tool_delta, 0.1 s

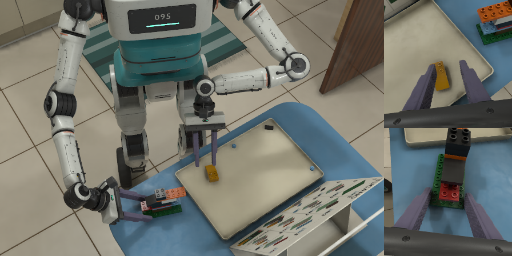R -113 1445 683, 71 68 18, 24 0 -97, 62. L 82 1382 825, 5 81 -59, -99 -1 -10, 44. Base. Camera 1462, 2 82 57, 100 -3 0

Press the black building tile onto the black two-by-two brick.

R498500502500499500490 L487487499508499490499
